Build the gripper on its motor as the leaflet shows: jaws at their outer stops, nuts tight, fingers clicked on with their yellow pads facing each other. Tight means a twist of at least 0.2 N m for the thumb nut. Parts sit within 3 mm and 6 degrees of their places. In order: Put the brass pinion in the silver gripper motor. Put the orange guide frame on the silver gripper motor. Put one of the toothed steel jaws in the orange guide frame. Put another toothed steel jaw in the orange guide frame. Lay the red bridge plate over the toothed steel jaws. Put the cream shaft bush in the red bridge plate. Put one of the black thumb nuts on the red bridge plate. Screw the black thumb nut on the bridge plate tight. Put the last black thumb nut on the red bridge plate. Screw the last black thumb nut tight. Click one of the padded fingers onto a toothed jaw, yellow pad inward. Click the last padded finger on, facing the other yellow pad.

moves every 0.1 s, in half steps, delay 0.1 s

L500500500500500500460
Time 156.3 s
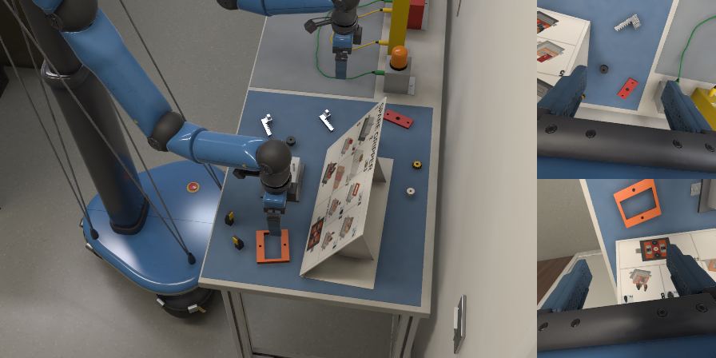C555 R491866477500600500517500599094e426831517 L536858591500600500517500599094e465817622

L494500511501498498460
L486504527502496496460
L476510551500492496500
L466514575502488492500
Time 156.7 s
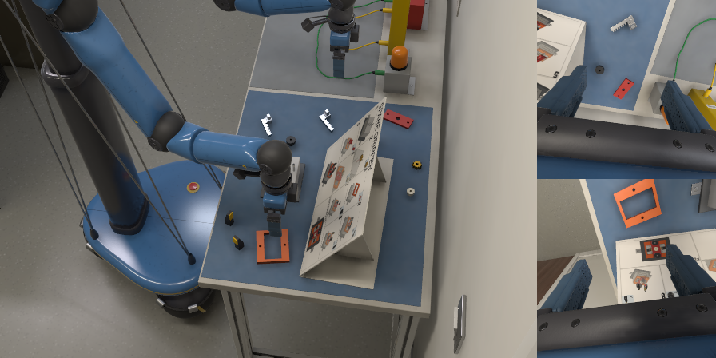C555 R491866476500600500517500599094e426831517 L535859595502600501515499599089e463819623

L459516589503486490464
L456516590503484490500
L458516591503484490500
L458518591505484491500
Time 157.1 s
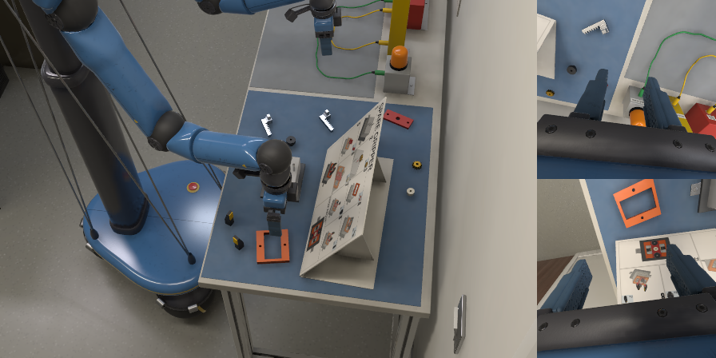C555 R491866477500600500517500599094e426831517 L526862614509600502503497600046e450830633

L459518589503484490500
L459518589503486490500
L458516591503486490500
L456516590501484489500
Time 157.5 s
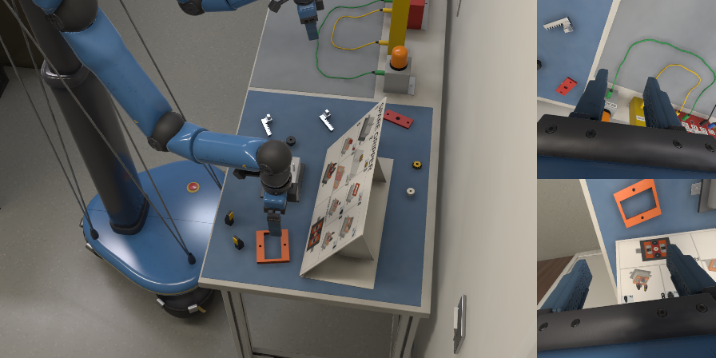C555 R491866476500600500517500599094e426831517 L517866634516599506492496600046e436838641

L458516591501484489500
L458518591501484489500
L458518591501486489500
L458516591501486489500
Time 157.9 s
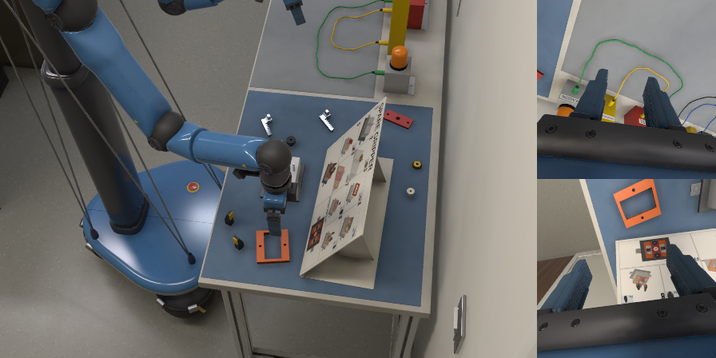C555 R491866477500600500517500599094e426831517 L507870654524597508479497598046e421842647

L458516591501484489500
L459516589501484489500
L464514574502488492500
L475510552501492494500
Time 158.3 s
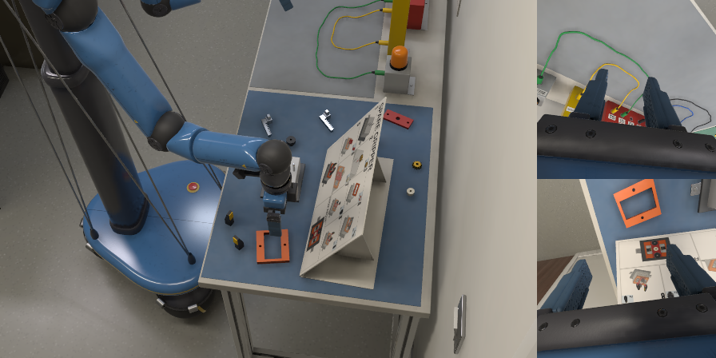C555 R491866477500600500517500599094e426831517 L498874674530595511468499595046e408843647

L486506531
L495500513501498498500
hold
L501500498
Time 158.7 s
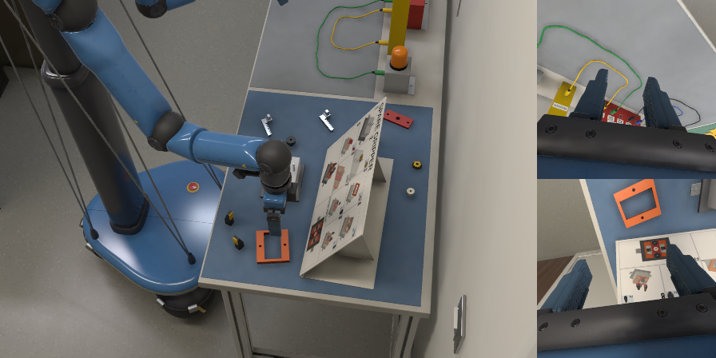C555 R491866477500600500517500599094e426831517 L495874680533594512466500594046e405843646

hold
B502501496
B506502486
B511504472
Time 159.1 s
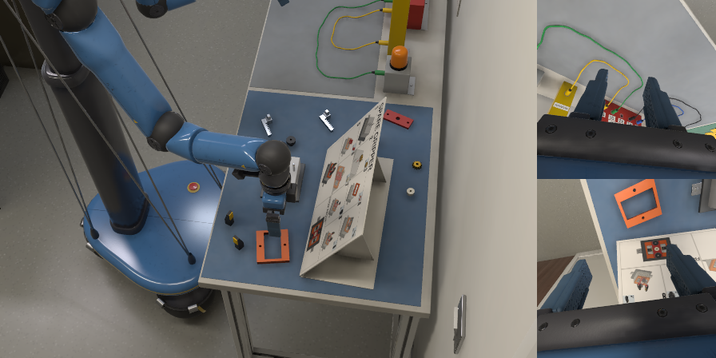C555 R490866476500600500518500598094e426831516 L497874678533594511467500594046e405843646

B516505459
B521506447
B526507438
B528508432
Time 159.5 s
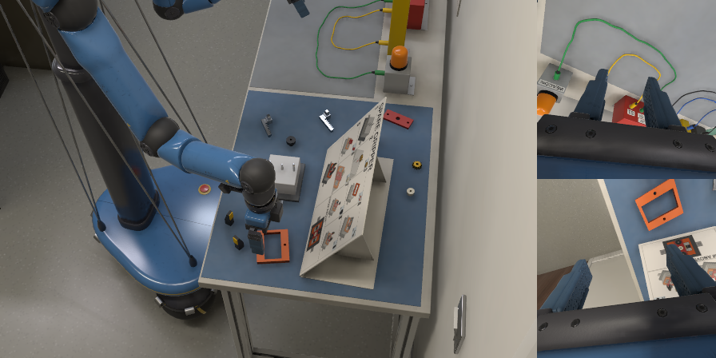C555 R481866462500600500532500595094e423831512 L515875662534594507480500598046e418843643

B529509429
B529509428
R497498501 B528508430
B525507435
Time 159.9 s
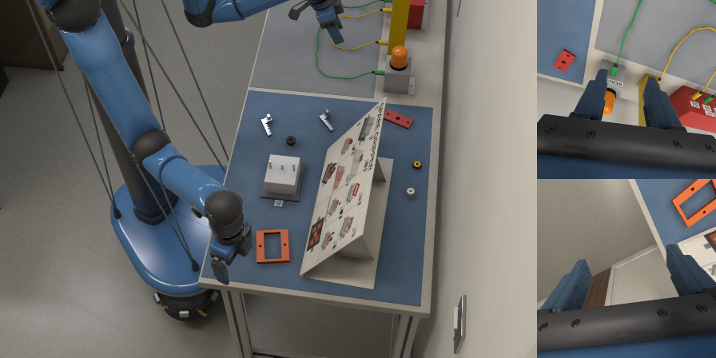C555 R463866444500600500551500586094e417831505 L539875631534594499502500600046e440843634

B522506444
B518505455
B513504467
B508503480
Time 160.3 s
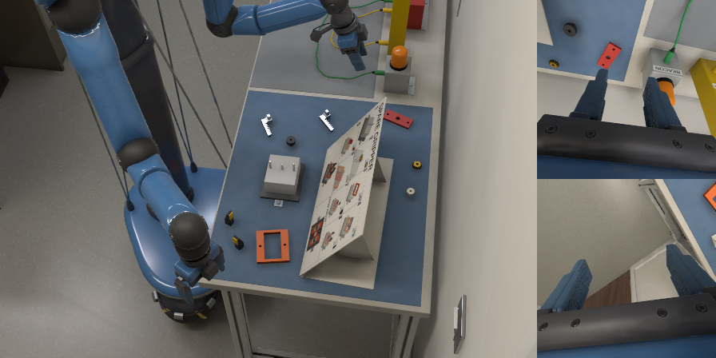C555 R447866432500600500564500577094e411831500 L552875606534594494517500598046e456843624

hold
hold
hold
hold
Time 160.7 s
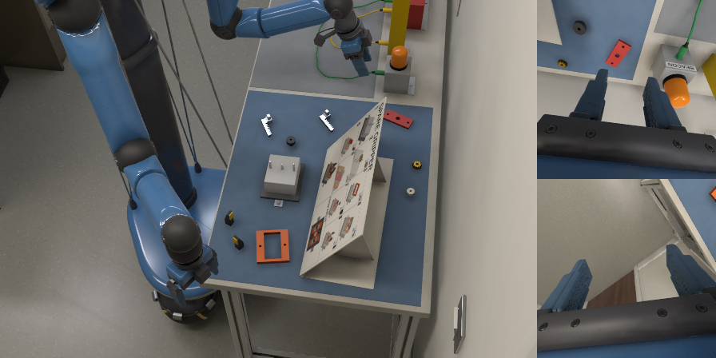C555 R444866431500600500566500575094e410831499 L554875602534594493520500598046e459843621

hold
hold
R500502500 L500502500
R500512500e500514500 L500512500e500514500
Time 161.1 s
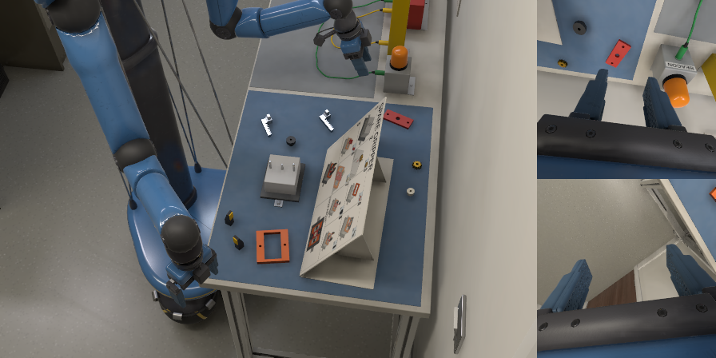C555 R444866431500600500566500575094e410831499 L553875602534594493520500598046e459843621

R499528502e500530500 L499528502e500530500
R499542502e500540500 L499542502e500540500
R500550500e499542502 L500552500e497540501
R501548498e499542502 L501548498e497540501
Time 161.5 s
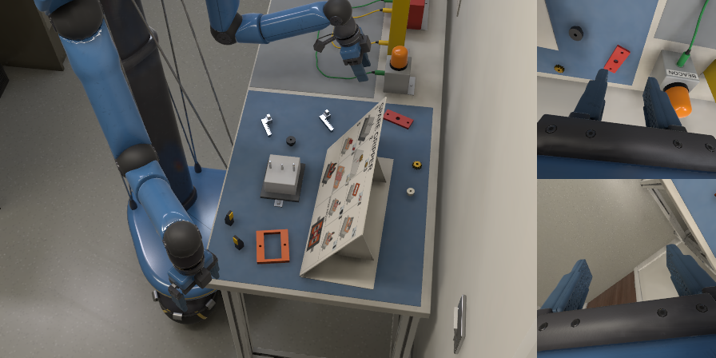C555 R444873432500600500566500575094e410836500 L553882603534594493520500598046e458848621

R500542500e500540500 L500540500e500540500
R500538500e500540500 L500536500e500540500
R499536502e500540500 L499536502e500540500
R499528502e501538498 L500530500e503540499
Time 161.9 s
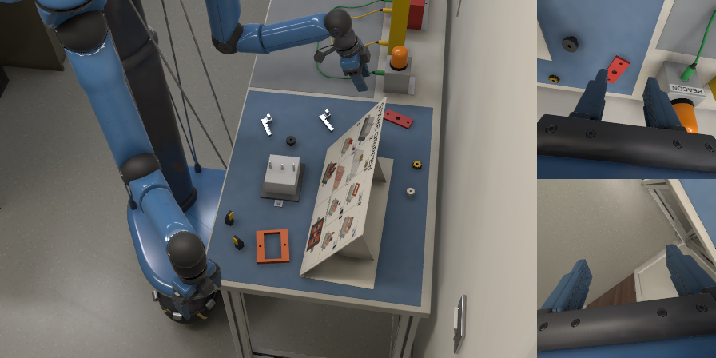C555 R444883431500600500566500575094e410845500 L553892602534594493520500598046e458857621

R500514500e502526496 L500516500e504528500
hold
hold
hold
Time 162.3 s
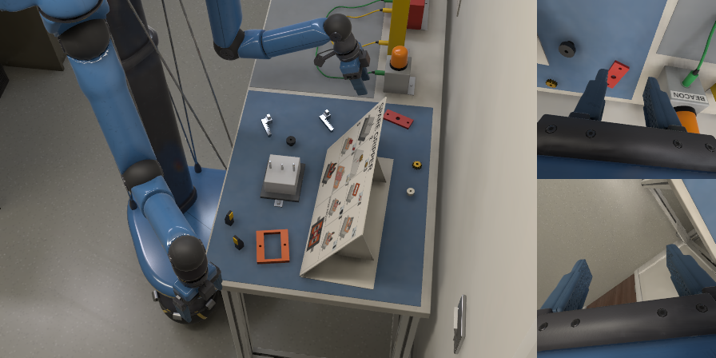C555 R444886431500600500566500575094e410851499 L554894602534594493520500598046e459863621

hold
L510504485499510502500
L524510463497520501500
L540518440496534500500
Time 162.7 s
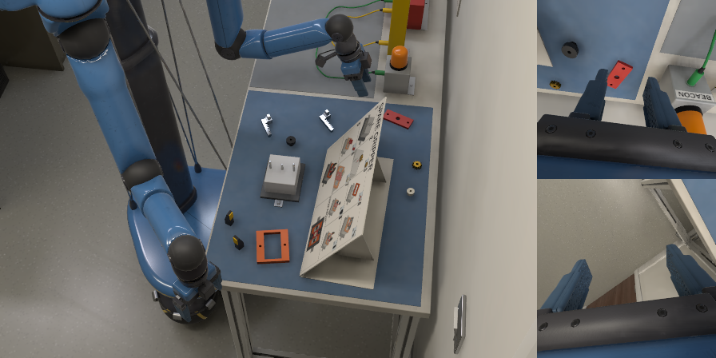C555 R444885431500600500566500575094e410851499 L555895600533594491525501597046e460863621

L550524420494544499500
L557524412490548497500
L557524410489550494500
L557524410490550493500
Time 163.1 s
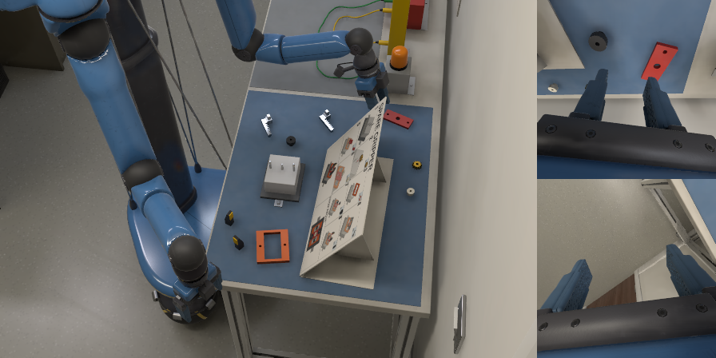C555 R444886431500600500566500575094e410851499 L566900583529593476555505584046e472862618

L556524409489550490500
L557526412488548489500
L557528412487548486500
L556532414488546485500
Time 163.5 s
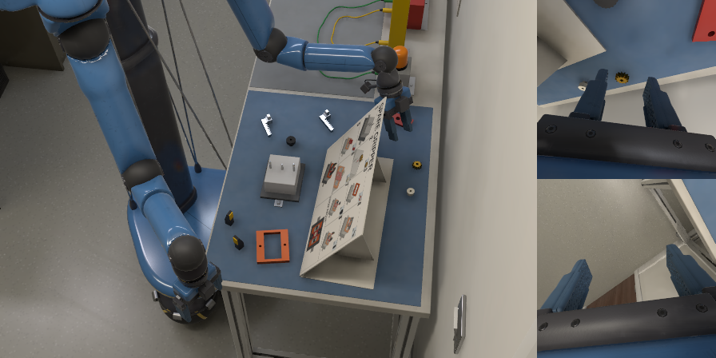C555 R444886431500600500566500575094e410851499 L579907563523588459582506557046e487858612

L551536423488540485500
L537536445490528488500
L520530470494516490500
L506518488
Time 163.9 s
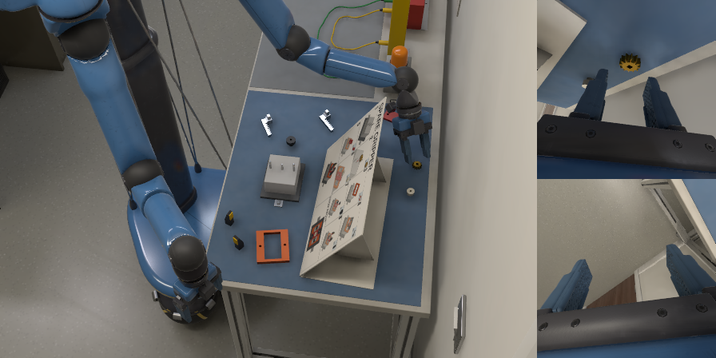C555 R444886431500600500566500575094e410851499 L588914548518583447594501534046e503851606

hold
L499500502500500500500
hold
hold
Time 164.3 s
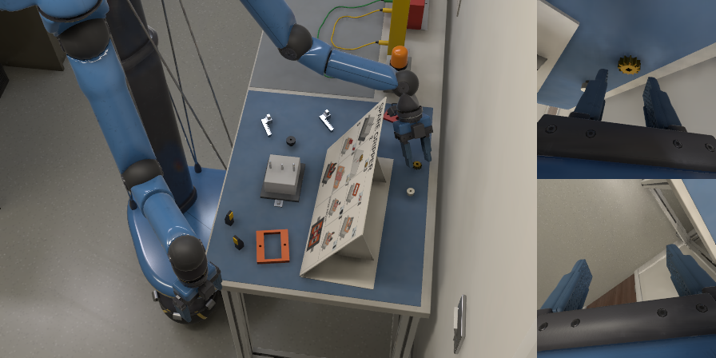C555 R444886431500600500566500575094e410851499 L589916547519582446595500532046e504850605

hold
L500502500
L499506502500502500500
L499508502
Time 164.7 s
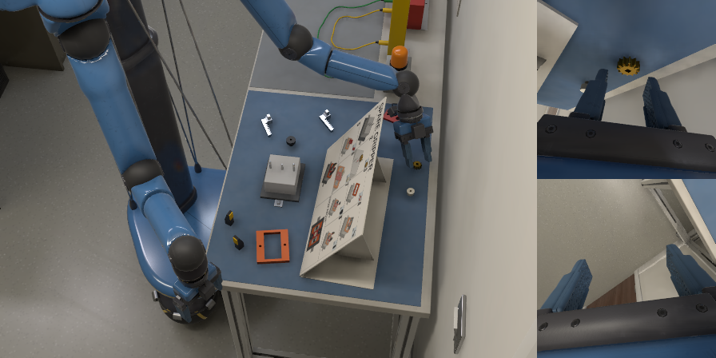C555 R444886431500600500566500575094e410851499 L589916547518582446595500532046e505850605

L500508500
L500508500
L500508500
L500508500
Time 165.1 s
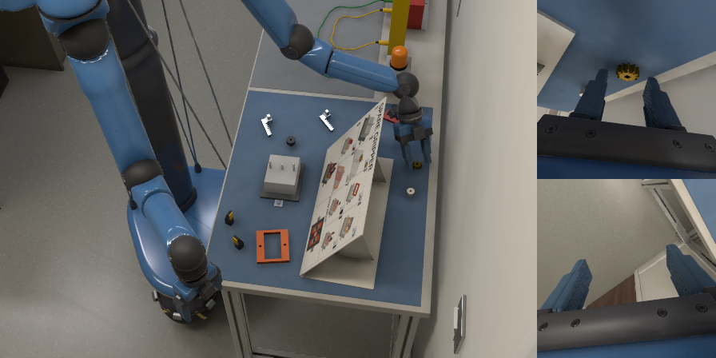C555 R444886431500600500566500575094e410851499 L589918547518582446595500531046e505849605

L500506500
L500504500
hold
hold
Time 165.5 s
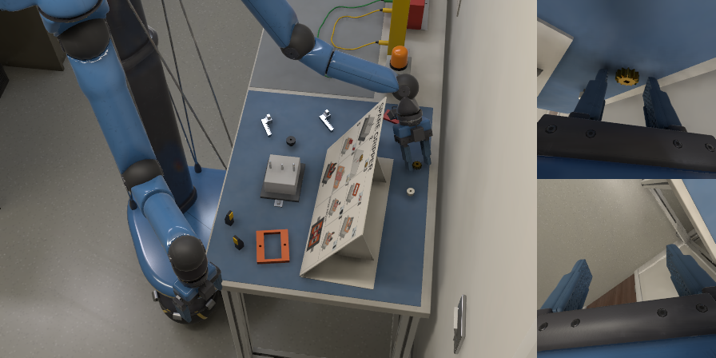C555 R444886431500600500566500575094e410851499 L589920547518582446595500531046e506849605

L500498500500500500460
L500498500500500500460
L500500500500500500460
hold
L499498502500500500465
hold
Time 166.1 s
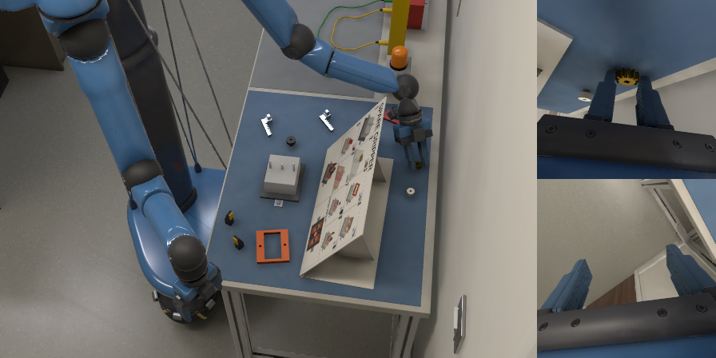C555 R444886431500600500566500575094e410851499 L589920547518582445595500531027e506849605

L500500500
hold
hold
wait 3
L495484504499498502500
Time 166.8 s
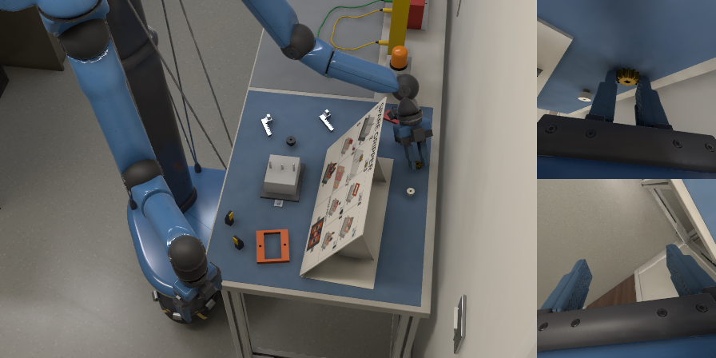C555 R444886431500600500566500575094e410851499 L589920547518582446595500531026e506849605

L488468514500492504500
L466462536499480511500
L444464557497468519500
L429468567498462521500
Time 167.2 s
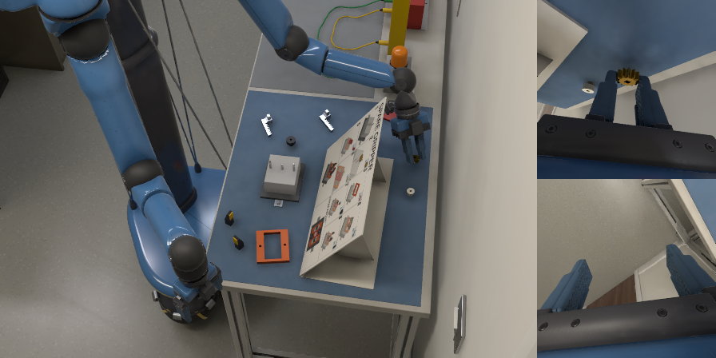C555 R444886431500600500566500575094e410851499 L586914551519583447592504539026e500853608

L423470566498460521500
L417472561499458520500
R500500500 L413474554502456519500
L409474545503456515500
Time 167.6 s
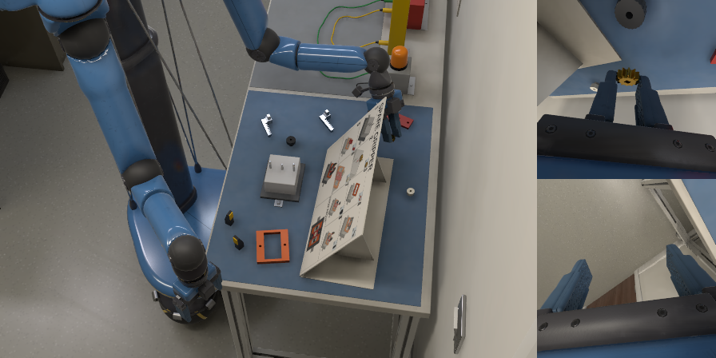C555 R444886431500600500566500575094e410851499 L569907565522585452575517564026e479861616

L406474535503456513500
L403474522504456509500
L401476509506456505500
L402478494506458501500
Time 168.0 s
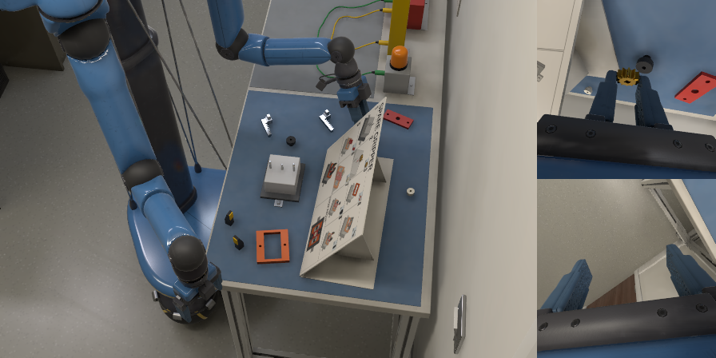C555 R444886431500600500566500575094e410851499 L548901573528588463547521586026e458863622

L404480482507460499500
L409482471509462496500
L415484463508466493500
L421486452508468493500
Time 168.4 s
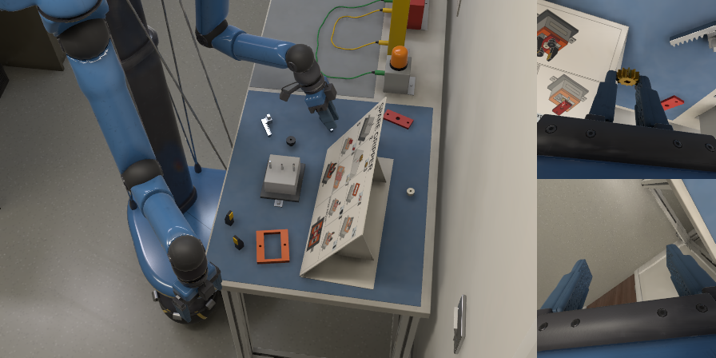C555 R444886431500600500566500575094e410851499 L527897570539590479518515597026e446861634

L425490445510470494500
L427494437511472492500
L428498431512472490500
L430500426512474490500
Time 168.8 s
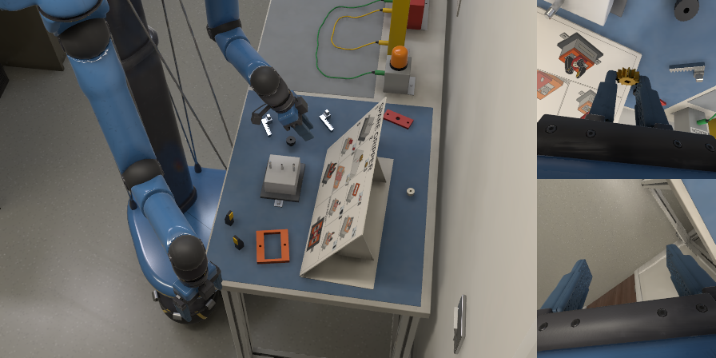C555 R444886432500600500566500575094e410851499 L510894559548587496496507600026e455862634

L433504425510476489500
L446508438509480491500
L466510458507486495500
L485508477
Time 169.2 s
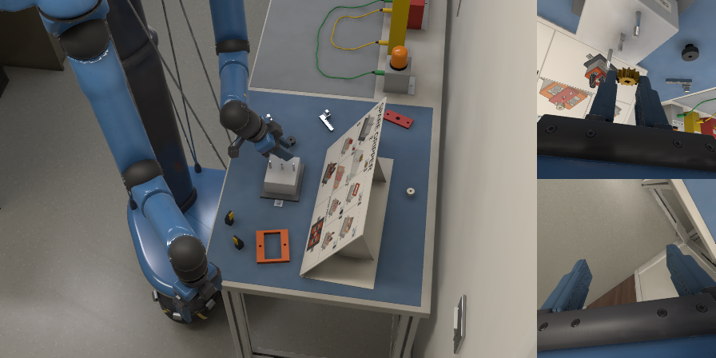C555 R444886431500600500566500575094e410851499 L496895544555582512478500598026e460863615

L495502493
hold
hold
hold
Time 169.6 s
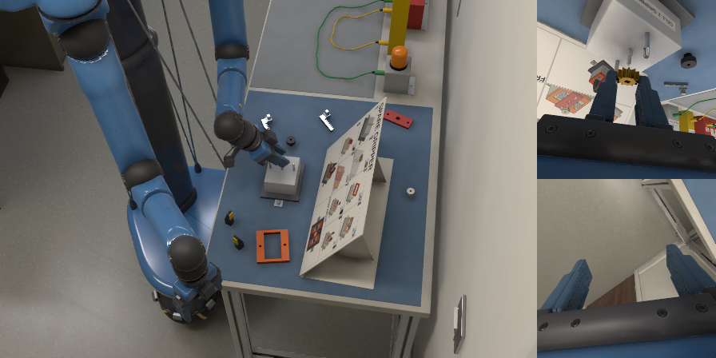C555 R444886431500600500566500575094e410851499 L494896541555582515475499597026e460862611

L501502498
L503504499
L503506499
L502508501
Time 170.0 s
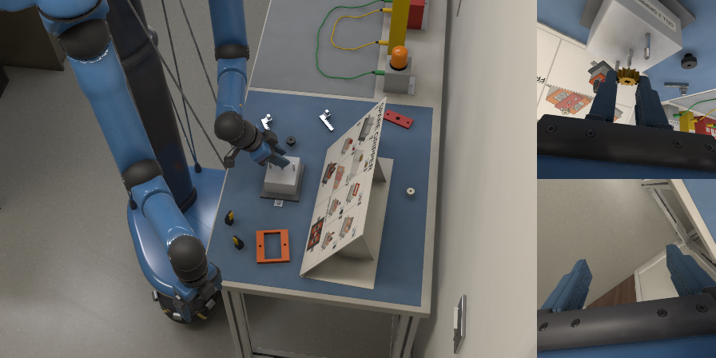C555 R444886431500600500566500575094e410851499 L495896541555582515476499597026e460862611

L499510502
L499510502
L500510500
L500510500
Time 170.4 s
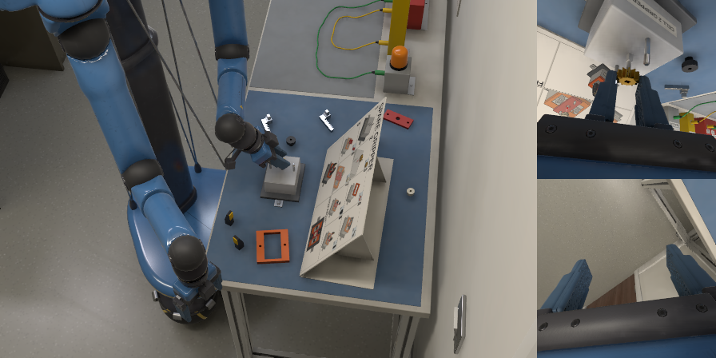C555 R444886431500600500566500575094e410851499 L495898541555582515476499597026e460862611

L500510500
L500510500
L500508500
L500508500
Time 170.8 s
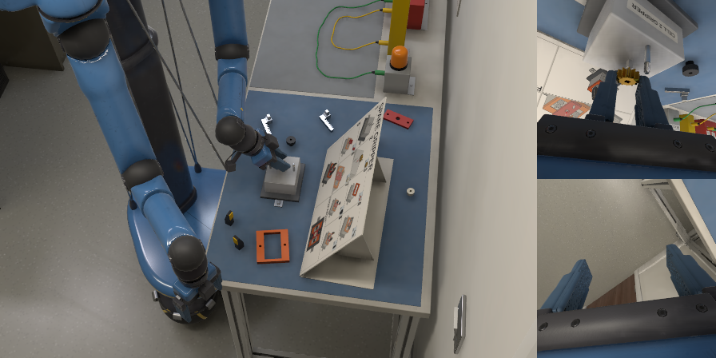C555 R444886431500600500566500575094e410851499 L495901541555582515476499597026e460862612

L500510500
L500510500
L500510500
L500510500
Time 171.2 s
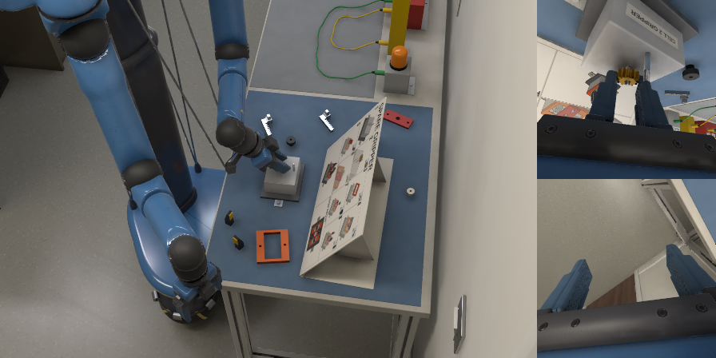C555 R444886431500600500566500575094e410851499 L495903541555582515476499597026e460862612

L499510502
L500510500
L500506500
L500500500
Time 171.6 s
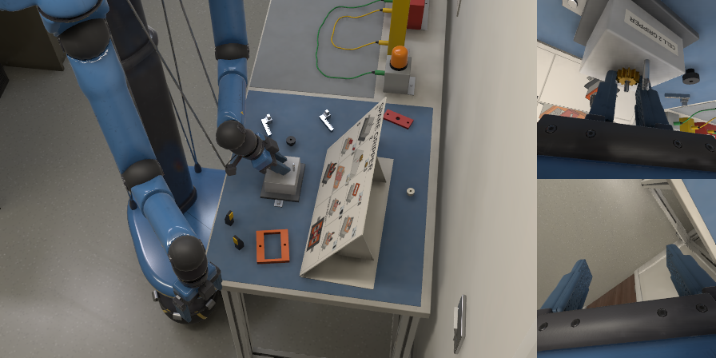C555 R444886431500600500566500575094e410851499 L495905541556582515475499597026e460862612

L500500500500500500500
hold
hold
hold
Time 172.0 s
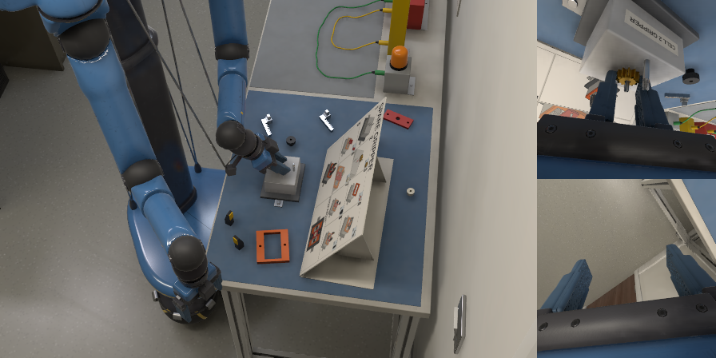C555 R444886431500600500566500575094e410851499 L495905541556582515475499597026e460862612

hold
L500500500500500500510
hold
hold
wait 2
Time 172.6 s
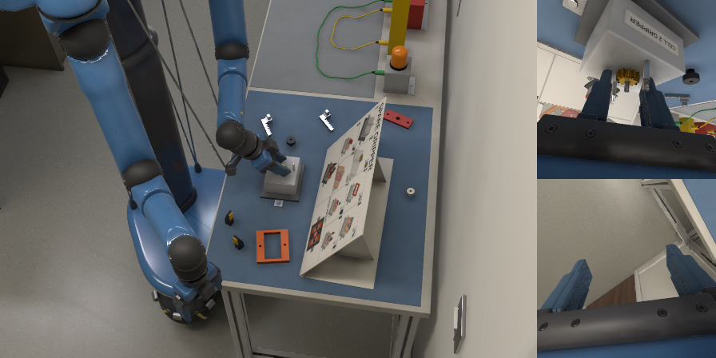C555 R444886431500600500566500575094e410851499 L495905541556582515475499597036e460862612

L500488500
L500472500
L500458500
L501450503500500500497
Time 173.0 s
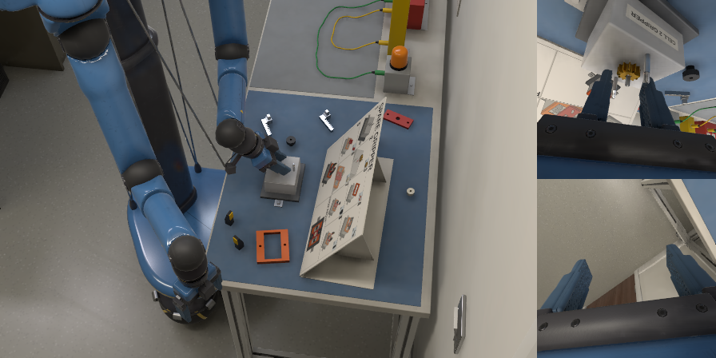C555 R444886431500600500566500575094e410851499 L495902541556582515476499597036e460862612

L513454505503510504500
L529466508503522511500
L546478515503534515500
L559486521504542518500
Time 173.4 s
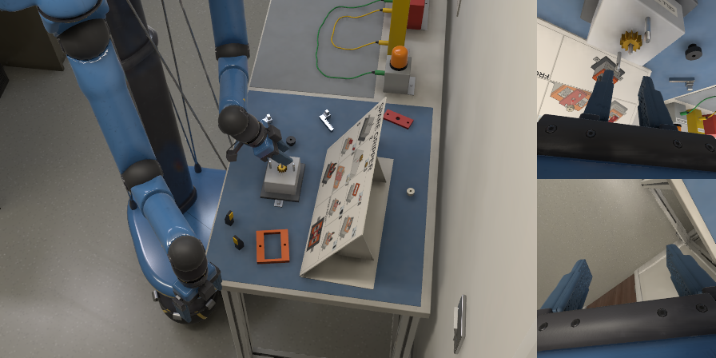C555 R444886431500600500566500575094e410851499 L498893542553584511484497599033e461863613

L567486528506546519500
L569482531505548516500
L570478534503550515500
L570470534503552515500
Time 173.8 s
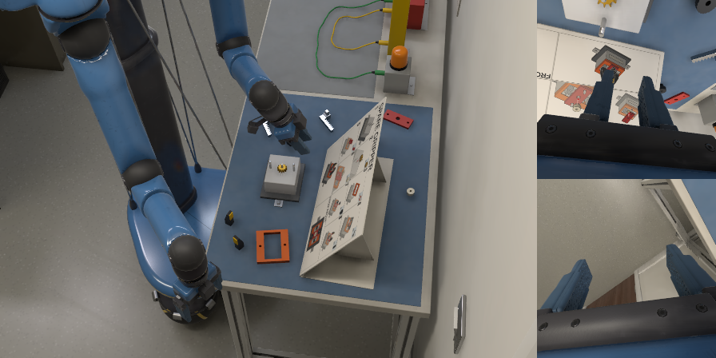C555 R444886431500600500566500575094e410851499 L512889547542591498519494598033e461863619

L573466533503552513500
L575466530499550511500
L562472523498540508500
L543484513500528504500
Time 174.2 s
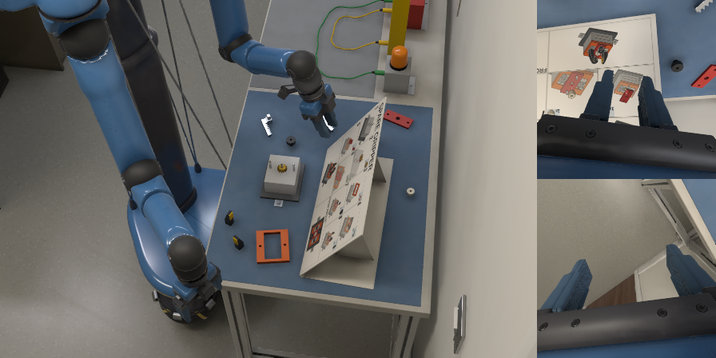C555 R444886431500600500566500575094e410851499 L528882554528595484555498583033e464863617

L522494505499516502500
L508498502
hold
hold
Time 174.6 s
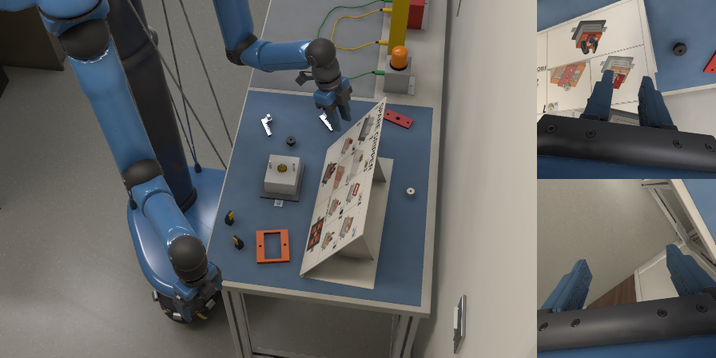C555 R444886431500600500566500575094e410851499 L534880556523595479566501575033e468862615

hold
R500494500e500494500 L500494500e500494500
R500480500e500480500 L500480500e500480500
R500464500e500466500 L500464500e500466500
